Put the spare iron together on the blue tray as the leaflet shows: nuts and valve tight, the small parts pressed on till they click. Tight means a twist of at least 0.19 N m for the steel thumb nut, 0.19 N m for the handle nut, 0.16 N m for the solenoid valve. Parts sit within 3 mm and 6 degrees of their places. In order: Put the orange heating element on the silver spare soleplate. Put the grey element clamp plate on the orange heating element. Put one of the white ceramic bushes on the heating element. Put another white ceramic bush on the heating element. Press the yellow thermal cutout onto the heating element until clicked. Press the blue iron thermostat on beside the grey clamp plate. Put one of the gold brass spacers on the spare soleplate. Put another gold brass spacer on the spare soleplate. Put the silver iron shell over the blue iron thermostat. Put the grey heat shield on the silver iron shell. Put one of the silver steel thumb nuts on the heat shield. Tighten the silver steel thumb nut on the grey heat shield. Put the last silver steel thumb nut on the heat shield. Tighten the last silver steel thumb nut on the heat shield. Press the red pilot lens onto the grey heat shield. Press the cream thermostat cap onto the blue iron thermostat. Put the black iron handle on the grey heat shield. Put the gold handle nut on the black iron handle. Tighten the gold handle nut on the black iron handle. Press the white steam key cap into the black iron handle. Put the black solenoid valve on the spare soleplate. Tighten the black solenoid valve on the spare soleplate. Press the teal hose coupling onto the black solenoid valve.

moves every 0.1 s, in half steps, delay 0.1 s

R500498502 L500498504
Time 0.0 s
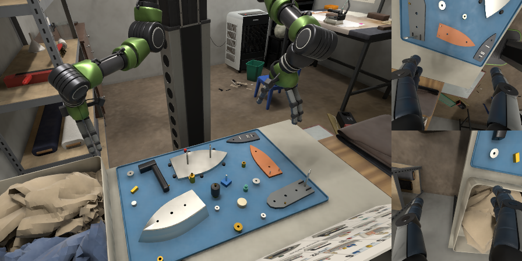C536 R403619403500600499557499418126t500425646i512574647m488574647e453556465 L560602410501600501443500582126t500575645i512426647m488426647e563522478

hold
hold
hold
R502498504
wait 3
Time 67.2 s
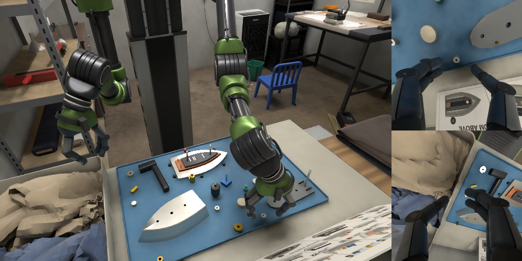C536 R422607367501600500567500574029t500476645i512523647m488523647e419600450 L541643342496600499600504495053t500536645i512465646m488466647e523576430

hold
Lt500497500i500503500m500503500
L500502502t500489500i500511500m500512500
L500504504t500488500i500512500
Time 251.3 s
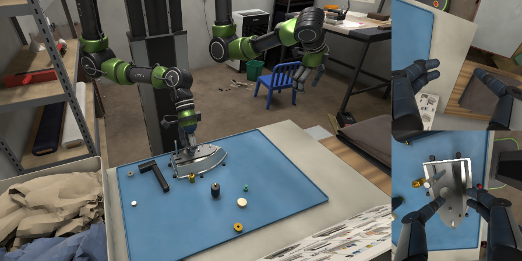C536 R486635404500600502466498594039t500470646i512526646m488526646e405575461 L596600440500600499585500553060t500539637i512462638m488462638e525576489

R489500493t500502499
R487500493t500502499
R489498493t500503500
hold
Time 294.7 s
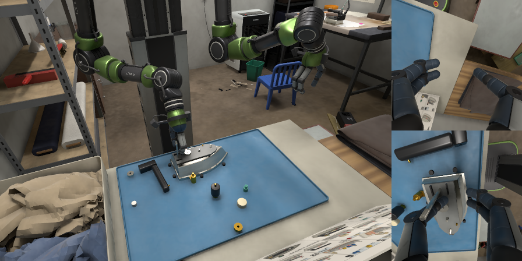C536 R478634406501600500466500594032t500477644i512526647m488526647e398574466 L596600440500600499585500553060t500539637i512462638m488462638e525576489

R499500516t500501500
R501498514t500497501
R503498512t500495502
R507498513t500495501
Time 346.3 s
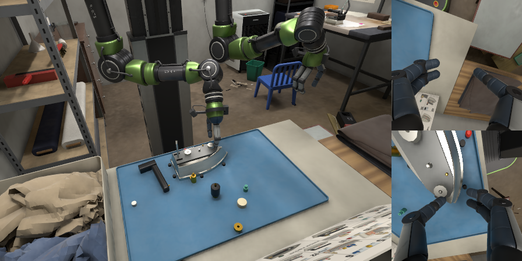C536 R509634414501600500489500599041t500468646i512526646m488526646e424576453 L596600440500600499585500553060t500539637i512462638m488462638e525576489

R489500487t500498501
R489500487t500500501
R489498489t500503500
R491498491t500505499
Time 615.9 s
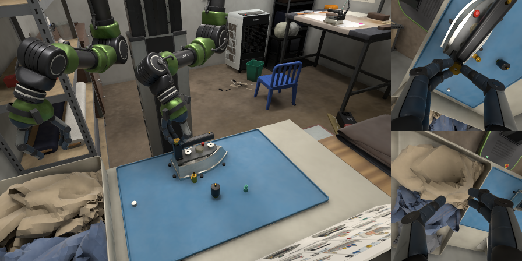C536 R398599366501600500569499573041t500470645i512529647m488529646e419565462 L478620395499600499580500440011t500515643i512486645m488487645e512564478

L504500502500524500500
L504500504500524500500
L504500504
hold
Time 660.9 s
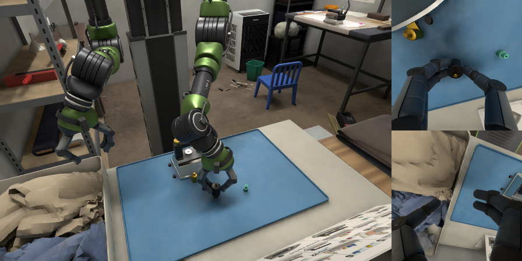C536 R423606366501600499574500567058t500462636i512537637m488537637e417565461 L509643365499600499599500485021t500519645i512482646m488480646e510552445

L495486506
L489472513500498500500
L473456530500490500500
L460446546500480500500
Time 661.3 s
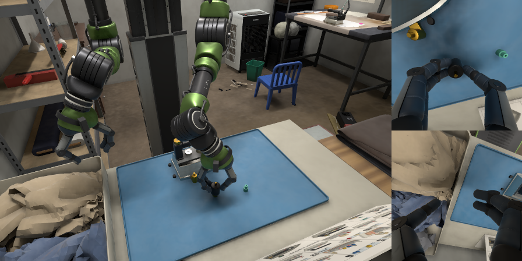C536 R423606366501600499574500567058t500462636i512537637m488537637e417565461 L507639367500600499599500487021t500519645i512482646m488480647e510553448

L443444557500470500500t500493498i500505499m500506498
L436450560500466500500t500492497i500506498m500507497
L441466557502470500500t500491497i500507498m500508497
L451484550502476500500
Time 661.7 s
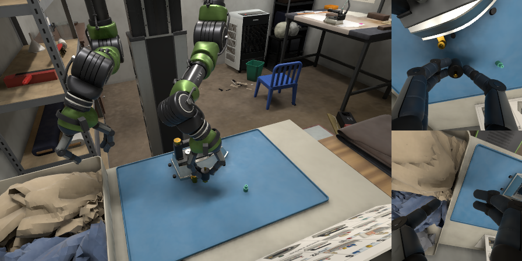C536 R423606366501600499574500567058t500462636i512537637m488537637e417565461 L498631375500600498600500503021t500519645i512482646m488480646e508557456

L469500533m500509498
L486510519i500507498
hold
L500504504
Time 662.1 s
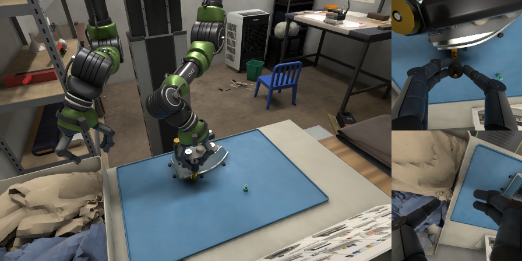C536 R423606366501600499574500567058t500462636i512537637m488537637e417565461 L493632381500600499599500511020t500519644i512482646m488480647e507557457

hold
hold
hold
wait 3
L500498504498500496500
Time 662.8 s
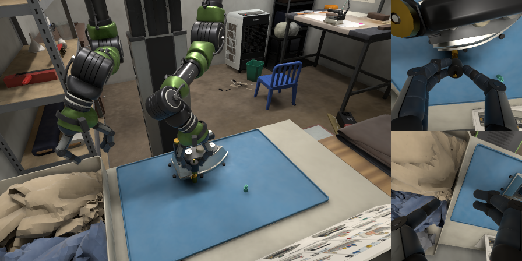C536 R423606366501600499574500567058t500462636i512537637m488537637e417565461 L493632381500600499599500511020t500519644i512482646m488480647e507557457

L497500506499500492500
hold
L498498504498500496500
hold
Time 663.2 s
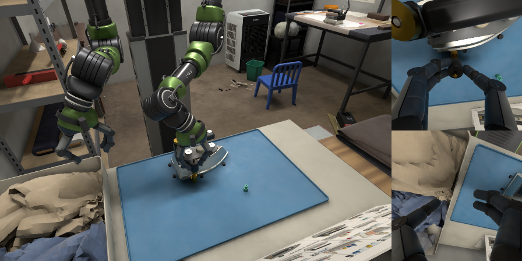C536 R423606366501600499574500567058t500462636i512537637m488537637e417565461 L492632381504600498599496511020t500519644i512482646m488480647e506557457

hold
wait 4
L502500504498500502500
L501500506
L501502506
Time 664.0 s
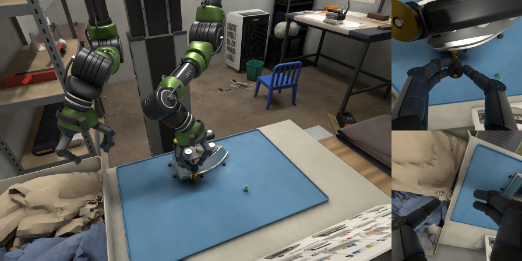C536 R423606366501600499574500567058t500462636i512537637m488537637e417565461 L492632381503600497599497511020t500519644i512482646m488480647e506557458

hold
L500504504
L500506504
L500506502
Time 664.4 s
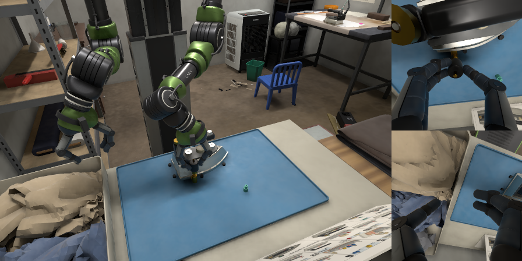C536 R423606366501600499574500567058t500462636i512537637m488537637e417565461 L492633382503600497599497511018t500518644i512483646m488481646e506557458

L500502502
Li500506498m500509497
hold
hold
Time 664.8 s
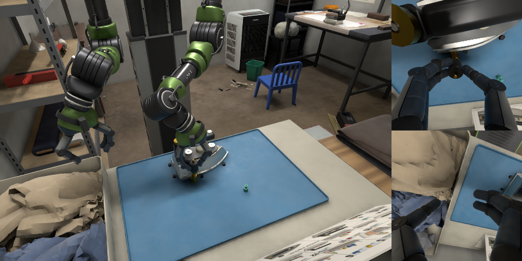C536 R423606366501600499574500567058t500462636i512537637m488537637e417565461 L492633382503600497599497511019t500518644i512484646m488481647e506557458

L502498502498500504500
L502494502
L500494502498500504500
L500496502
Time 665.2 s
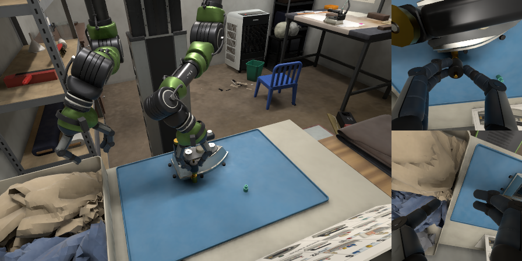C536 R423606366501600499574500567058t500462636i512537637m488537637e417565461 L492633382502600496599499511020t500519645i512484646m488481647e507558459

L500504502
L500508502
hold
hold
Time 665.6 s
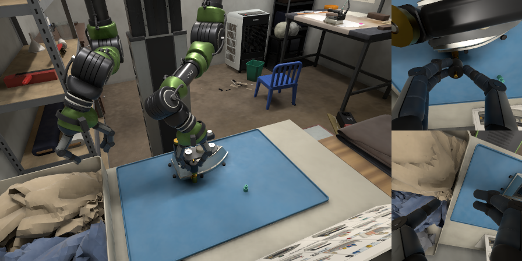C536 R423606366501600499574500567058t500462636i512537637m488537637e417565461 L492634382501600496599499511020t500519645i512483646m488481647e507558459

hold
L502500502
L502502502
L502504502
hold
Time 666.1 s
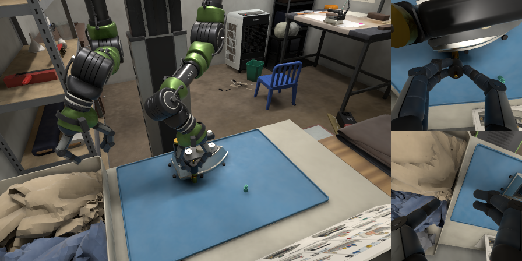C536 R423606366501600499574500567058t500462636i512537637m488537637e417565461 L492634382501600496599499511020t500519645i512483646m488481647e507558459

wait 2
Lt500495499i500503500m500505499
Lt500501500i500501500m500501500
Lt500502500i500499500m500499500
Lt500503500i500497500m500497500
Lt500503500i500496500m500496500
Lt500505500i500493500m500494499
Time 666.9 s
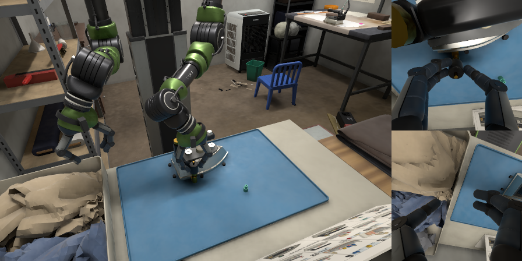C536 R423606366501600499574500567058t500462636i512537637m488537637e417565461 L492635382501600496599499511025t500522645i512482646m488478647e507558459

Li500494500
Lm500498499
Li500497500m500499500
hold
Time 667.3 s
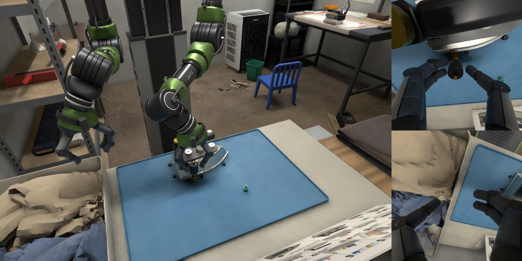C536 R423606366501600499574500567058t500462636i512537637m488537637e417565461 L492635382501600496599499511035t500526645i512475646m488474646e507558459

L496496500502498502500
L490494497506498503500
L488492495
L492494497504500502500
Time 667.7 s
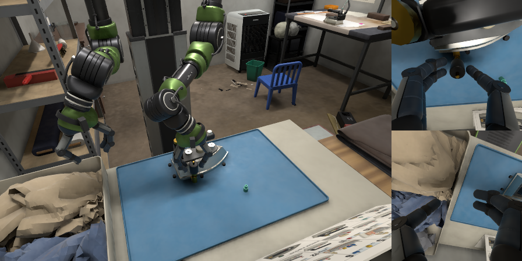C536 R423606366501600499574500567058t500462636i512537637m488537637e417565461 L491634381500600498599500512036t500527645i512474646m488474646e506557456

Lt500501500
hold
Lt500499500
L500498502
hold
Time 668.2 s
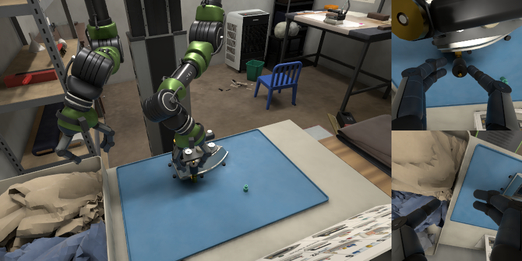C536 R423606366501600499574500567058t500462636i512537637m488537637e417565461 L490634381499600499599501512037t500528645i512474646m488474646e506556456

Lt500498500
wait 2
L498498498t500498500
L497498494
L495498489
L493498487t500497500
L493498487t500496500
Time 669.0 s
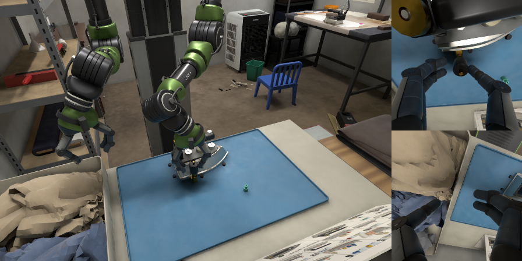C536 R423606366501600499574500567058t500462636i512537637m488537637e417565461 L490634379500600499599501512038t500529646i512474646m488474646e505555454

L493498487
L491498489t500494499
L489498491
L485498493t500493498
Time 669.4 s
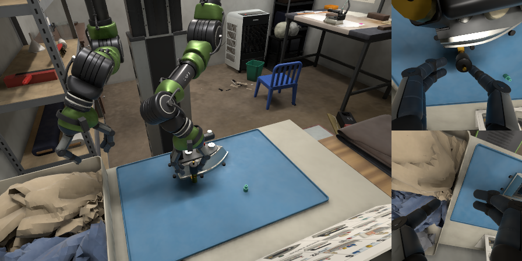C536 R423606366501600499574500567058t500462636i512537637m488537637e417565461 L489634377500600499599500512039t500530647i512474646m488474646e504554452

L484498495500500500500t500492498
L482498494
R500498504 L482498498t500491498
L482498500t500491498
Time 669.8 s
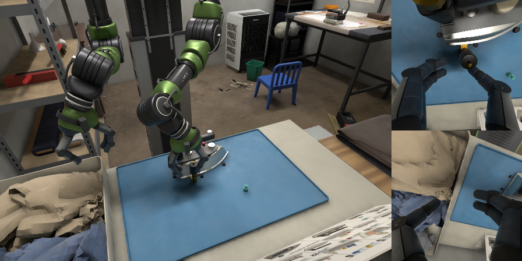C536 R423606366501600499574500567058t500462636i512537637m488537637e417565461 L487634375500600499599500512038t500529646i512474646m488474646e502552449

L484498504500500500500t500492498
L485500509
L487500509
L489502507t500499499
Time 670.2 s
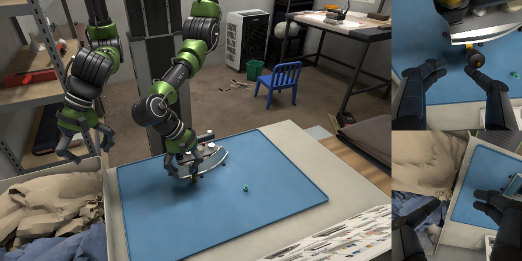C536 R423606366501600499574500567058t500462636i512537637m488537637e417565462 L484634375500600499599500511031t500522644i512474646m488474646e501551448

L489502509t500501500
L491502511t500503500
L491500513t500504501
L493500513t500505501
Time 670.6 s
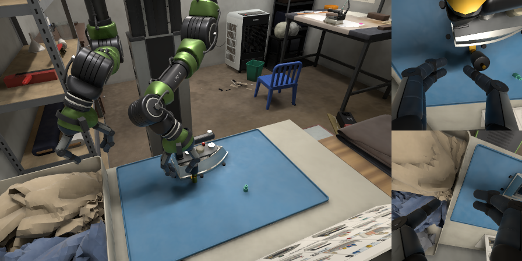C536 R423606366501600499574500567058t500462636i512537637m488537637e417565461 L481634376500600499599500511031t500522644i512474646m488474646e500551448

L493500515t500506502
L493500515t500506502
L496502518t500506502
L500502520t500506501
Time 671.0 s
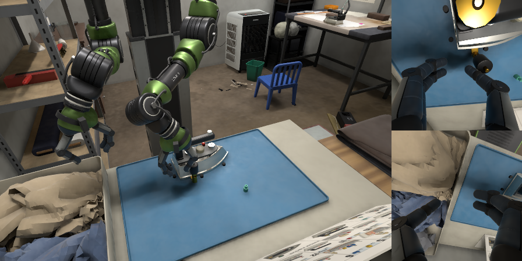C536 R423606366501600499574500567058t500462636i512537637m488537637e417565461 L480634377500600499599500511034t500525645i512474646m488474646e499552449

L502502522
L504502522t500506501
L504502520
L506502519t500507501
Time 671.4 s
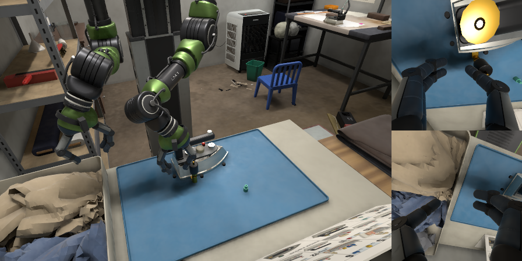C536 R423606366501600499574500567058t500462636i512537637m488537637e417565461 L479633380500600499599500511034t500525645i512474646m488474646e500553452

L510502519t500508501
L514502517
L516502518
L517502516t500509502
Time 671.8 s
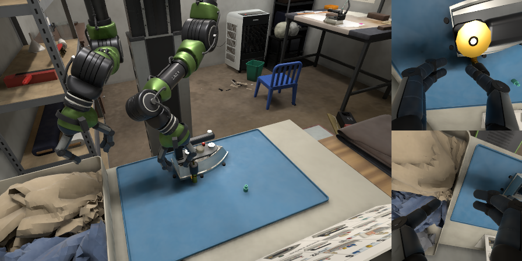C536 R423606366501600499574500567058t500462636i512537637m488537637e417565461 L480633382500600499599500511034t500525645i512474646m488474646e501555454

L517502514
L519502510t500510502
L520502506
L520502504
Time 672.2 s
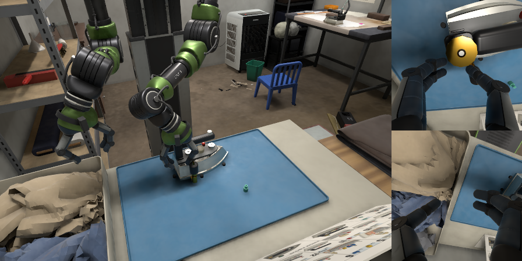C536 R423606367501600499574500567058t500462636i512537637m488537637e417565461 L481634384500600499599500512035t500526646i512474646m488474646e503556457

L520500502t500508501
L518500502
L516500499
L516498497t500502500
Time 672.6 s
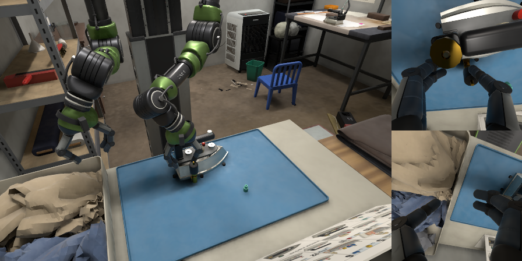C536 R423606366501600499574500567058t500462636i512537637m488537637e417565461 L484634385500600499599500512042t500533646i512474646m488474646e504557458

L516498496t500501500
L517498494t500499500
L517500494t500497499
L515500493t500496499
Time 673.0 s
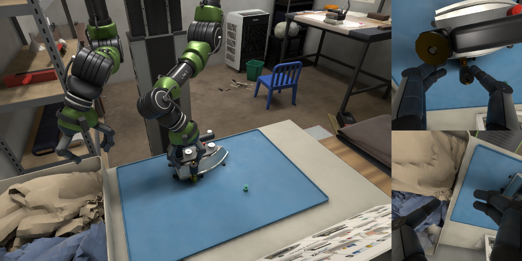C536 R423606366501600499574500567058t500462636i512537637m488537637e417565461 L487634384500600499599500512042t500533646i512474646m488474646e505557458

L513500493t500495499
L509498491t500496500
L509498489t500496500
L507498487t500496500
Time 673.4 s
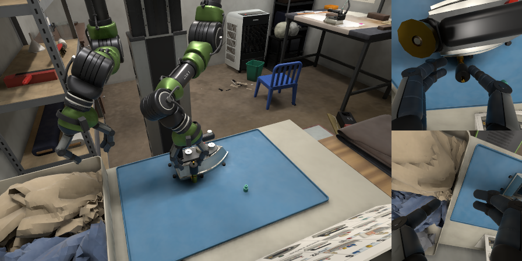C536 R423606366501600499574500567058t500462636i512537637m488537637e417565461 L489634383500600499599500512039t500530646i512474646m488474646e505557457

L507498485t500495499
L505498484
L501498484t500495499
L497496486
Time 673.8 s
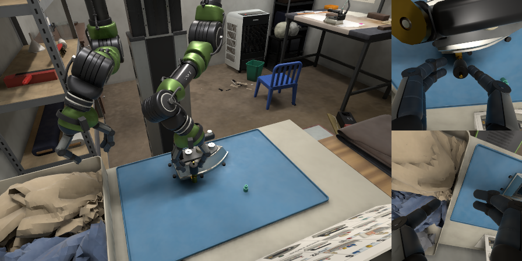C536 R423606366501600499574500567058t500462636i512537637m488537637e417565461 L490634381500600499599500512038t500529646i512474646m488474646e505556455

L495496487t500495499
L495496486
L493496485
L491498487t500494499
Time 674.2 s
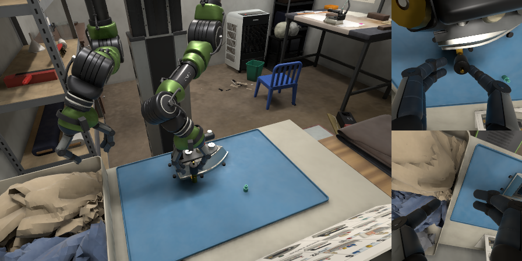C536 R423606366501600499574500567058t500462636i512537637m488537637e417565461 L490634378500600499599500512038t500529646i512474646m488474646e504554452

L489498491
L487498493t500494499
L485498493
L484498495
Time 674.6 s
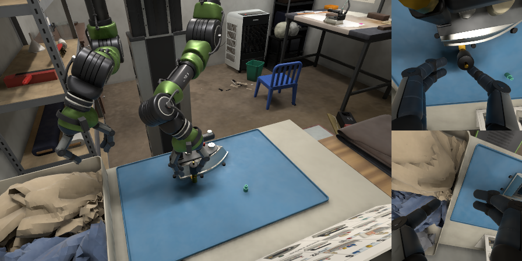C536 R423606366501600499574500567058t500462636i512537637m488537637e417565461 L488634375500600499599500512037t500528646i512474646m488474646e503553450

L484500497t500494498
L484498501
L486498503
L486498505
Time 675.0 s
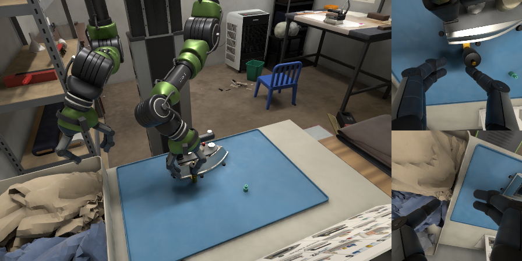C536 R423606366501600499574500567058t500462636i512537637m488537637e417565462 L486634374500600499599500511033t500524644i512474646m488474646e501552448

L487500505t500499500
L487500507
L489498509t500501501
L489498513t500502501
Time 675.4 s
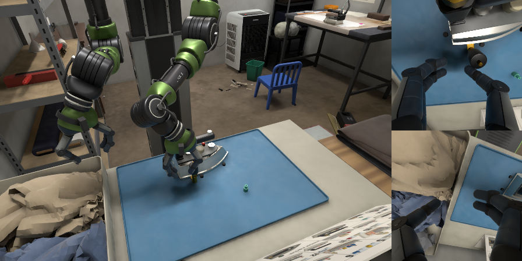C536 R423606366501600499574500567058t500462636i512537637m488537637e417565462 L483634374500600499599500511032t500523644i512474646m488474646e500551447

L489498515t500502501
L490500517t500502501
L490500517t500503501
L492500517t500504501
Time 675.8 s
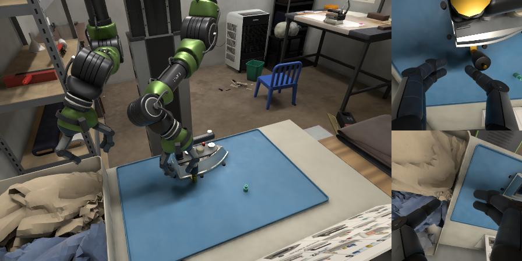C536 R423606366501600499574500567058t500462636i512537637m488537637e417565462 L481634376500600499599500511033t500524645i512474646m488474646e499551449

L496502520
L500502520t500504500
L502504522t500505500
L504504522
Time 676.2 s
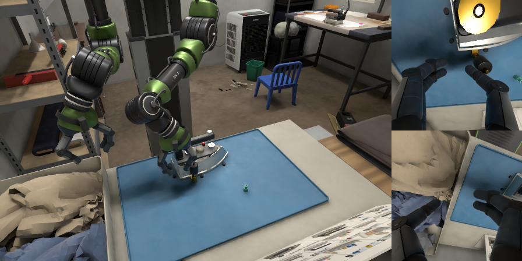C536 R423606366501600499574500567058t500462636i512537637m488537637e417565461 L480633378500600499599500511033t500524645i512474646m488474646e500552450

L504504522t500507501
L508502521
L510502519t500508502
L512502517t500509502
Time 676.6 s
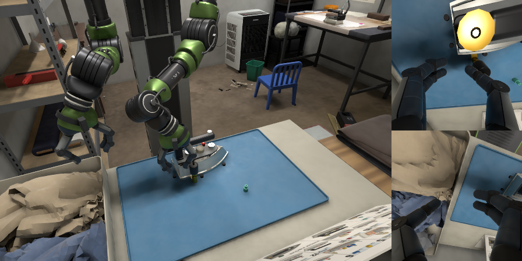C536 R423606366501600499574500567058t500462636i512537637m488537637e417565461 L479634381500600499599500511033t500524644i512474646m488474646e501554453

L514502517
L516502518t500510502
L519502516t500510502
L519502510t500510502
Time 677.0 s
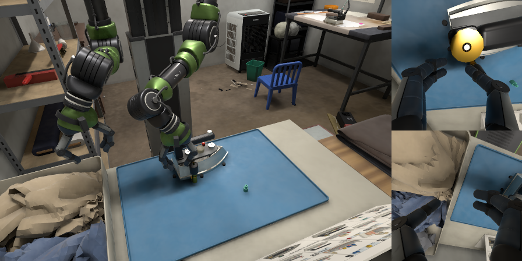C536 R423606366501600499574500567058t500462636i512537637m488537637e417565461 L480634383500600499599500511034t500525645i512474646m488474646e502556456

L520502506t500510502
L520502502
L520502502t500509501
L518500502
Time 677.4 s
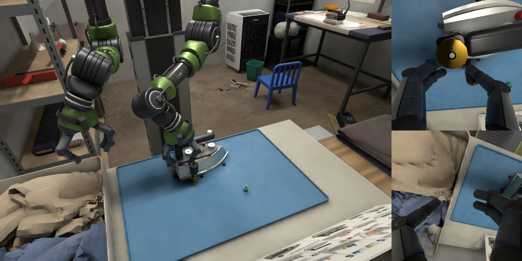C536 R423606367501600499574500567058t500462636i512537637m488537637e417565461 L483634385500600499599500512039t500530646i512474646m488474646e504557457

L516500499t500503500
L514498497t500501500
L514498495t500499499
L514498497t500497499
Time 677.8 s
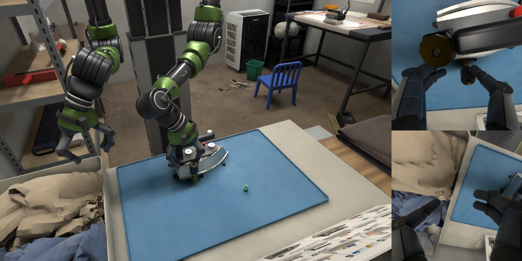C536 R423606366501600499574500567058t500462636i512537637m488537637e417565461 L486634384500600499599500512043t500534647i512474646m488474646e505557458

L514498497t500496499
L513498495t500495500
L511498493t500495500
L509498491t500495500
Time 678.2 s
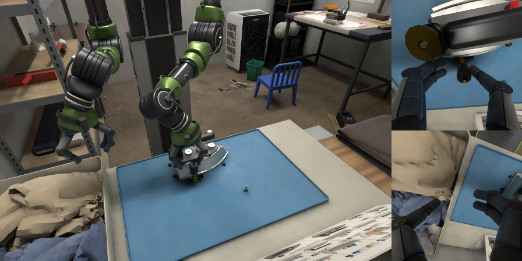C536 R423606366501600499574500567058t500462636i512537637m488537637e417565461 L488634383500600499599500512039t500530646i512474646m488474646e505557458

L507498487
L507500485t500496499
L505500484t500496499
L503500484t500495499
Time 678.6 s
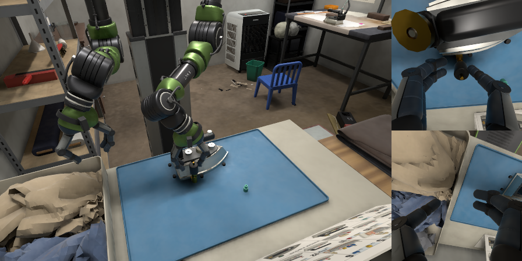C536 R423606367501600499574500567058t500462636i512537637m488537637e417565461 L490634382500600499599500512038t500529646i512474646m488474646e505556456

L499498486
L497500486t500495499
L495500486
L495498486
